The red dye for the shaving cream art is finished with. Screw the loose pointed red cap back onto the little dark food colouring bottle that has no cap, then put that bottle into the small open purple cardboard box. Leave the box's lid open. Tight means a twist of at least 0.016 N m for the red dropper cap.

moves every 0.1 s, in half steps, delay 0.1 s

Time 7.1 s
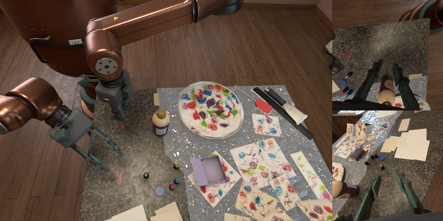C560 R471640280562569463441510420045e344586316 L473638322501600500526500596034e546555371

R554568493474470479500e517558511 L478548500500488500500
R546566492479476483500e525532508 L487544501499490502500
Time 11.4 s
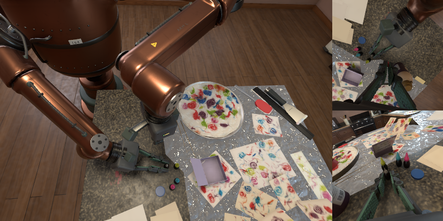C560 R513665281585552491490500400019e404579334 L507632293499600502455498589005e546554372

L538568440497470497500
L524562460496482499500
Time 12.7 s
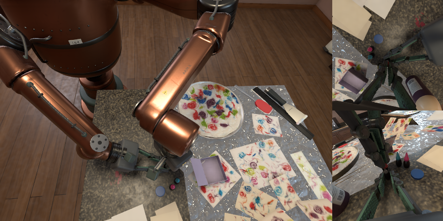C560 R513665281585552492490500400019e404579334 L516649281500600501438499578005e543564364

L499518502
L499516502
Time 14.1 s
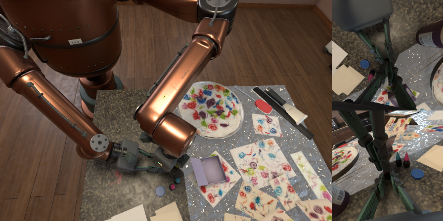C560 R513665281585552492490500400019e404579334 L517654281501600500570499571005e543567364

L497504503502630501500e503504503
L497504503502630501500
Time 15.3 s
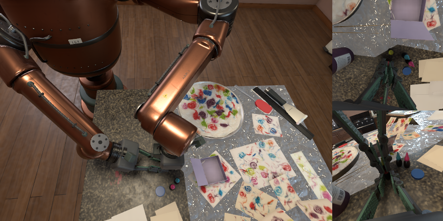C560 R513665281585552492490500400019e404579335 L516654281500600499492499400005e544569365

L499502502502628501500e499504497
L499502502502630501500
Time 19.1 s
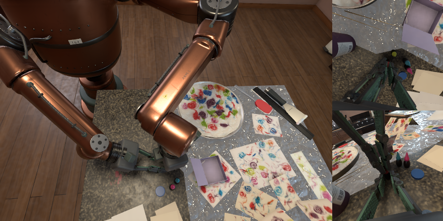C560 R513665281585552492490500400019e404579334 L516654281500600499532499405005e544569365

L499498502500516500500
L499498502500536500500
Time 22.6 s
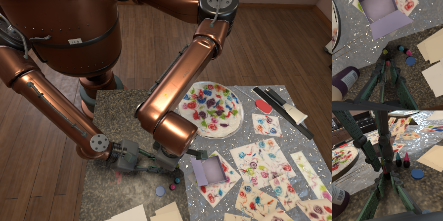C560 R513665281585552492490500400019e404579335 L516653281500600499464499407020e544569365

L498502499500394500500
L498500499500438500500
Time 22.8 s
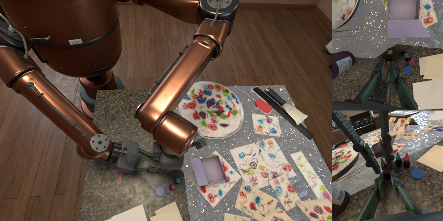C560 R513665281585552492490500400019e404579334 L516653281500600499504499400020e544569365

hold
L499500502
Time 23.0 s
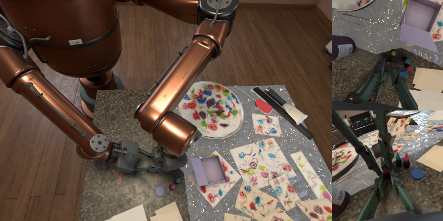C560 R513665281585552492490500400019e404579334 L516654281500600499530499404020e544569365

L499500502500500500480
hold
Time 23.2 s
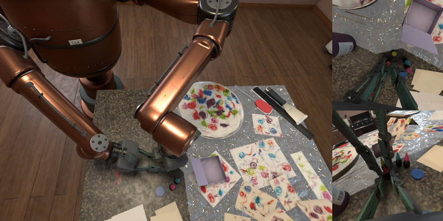C560 R513665281585552492490500400019e404579334 L516654281500600499531499405020e544569365

hold
hold
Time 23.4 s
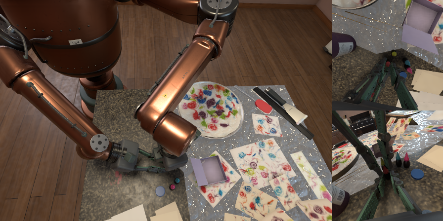C560 R513665281585552492490500400019e404579334 L516654281500600499532499405015e544569365

hold
hold
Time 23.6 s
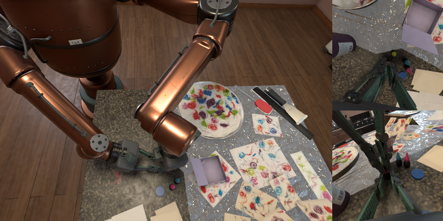C560 R513665281585552492490500400019e404579334 L516654281500600499531499405006e544569365

hold
hold
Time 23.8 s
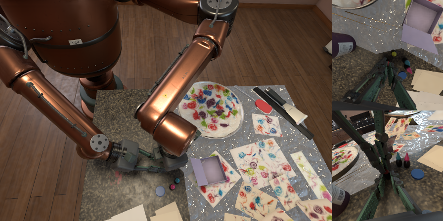C560 R513665281585552492490500400019e404579334 L516654281500600499531499405005e544569365

L497498501500508500500
L499498502500524500500e500496500
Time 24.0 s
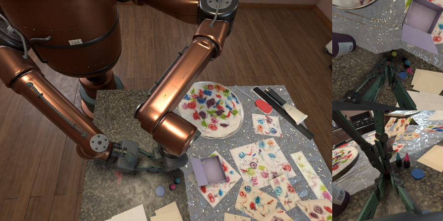C560 R513665281585552492490500400019e404579334 L516654281500600499531499405005e544569365

L499498502500552500500
L499498502502588501500
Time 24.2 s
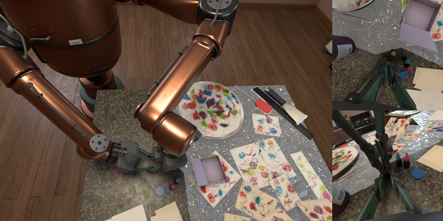C560 R513665281585552492490500400019e404579334 L516654281500600499523499403005e544569365

L499498502502614501500e497498497
L497500501500628500500
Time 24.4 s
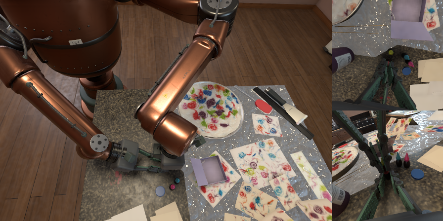C560 R513665281585552492490500400019e404579334 L516654281500600499494499400005e544569365

L497498501500630500500
L499500504500632500500
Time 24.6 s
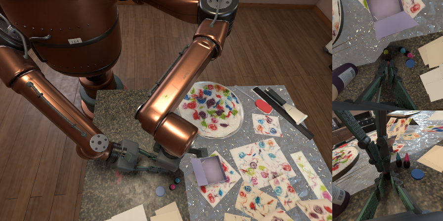C560 R513665281585552492491500400019e404579335 L516654281499600500455499411005e544569365

L499500502500632500500
L499500502500630500500e500498500
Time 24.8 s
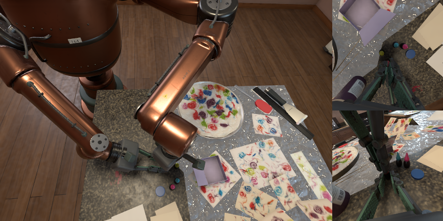C560 R513665281585552492490500400019e404579335 L516654281499600500423499436005e544570365

L499498502500630500500
L500498500500630500500
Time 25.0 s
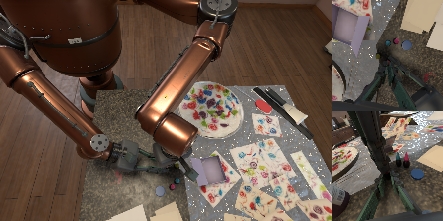C560 R513665281585552491490500400019e404579335 L516654281499600500404499472005e544570365

L500498500500606500500
L500500500500562500500
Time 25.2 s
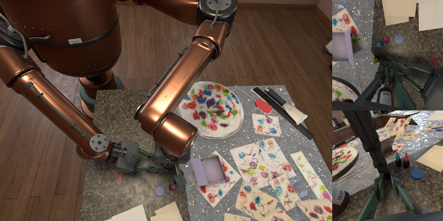C560 R513665281585552491490500401019e404579335 L516654281499600501401499512005e544570365

hold
hold
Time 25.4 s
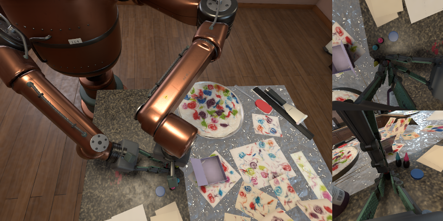C560 R513665281585552491490500401019e404579335 L516654281500600501404499529005e544571365

hold
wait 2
L497498501
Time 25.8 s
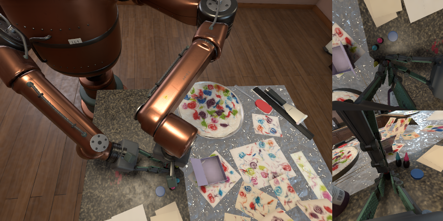C560 R513665281585552491490500400019e404579335 L516654281500600501404499529005e544571365

hold
hold
R500498500500500500521
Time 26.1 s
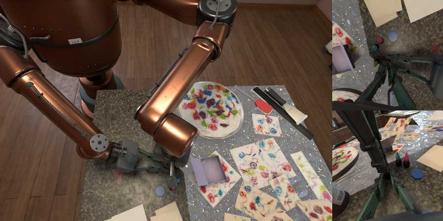C560 R513665281585552491490500400019e404579335 L516654282500600501404500529005e544571365

hold
hold
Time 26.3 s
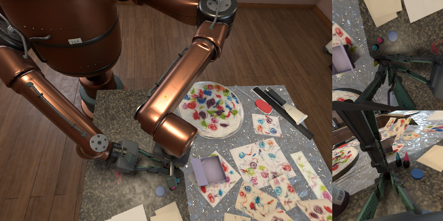C560 R513665281585552491490500400019e404579335 L516654282500600501404500529005e544571365

hold
hold
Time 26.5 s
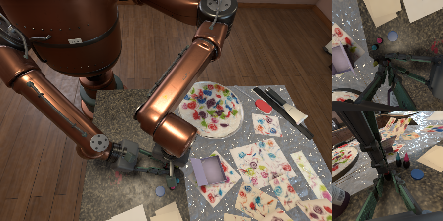C560 R513665281585552491490500400031e404579335 L516654281499600501404499529005e544571365

hold
R489494502 L498484499
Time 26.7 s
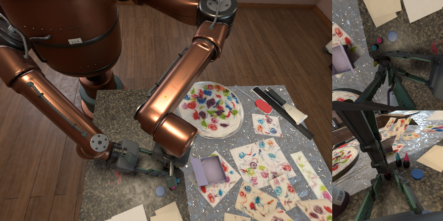C560 R513665281585552492490500400040e404579335 L516654281499600501404499529005e544571365

R473482502 L498458499
R454464502 L498424499500498500500
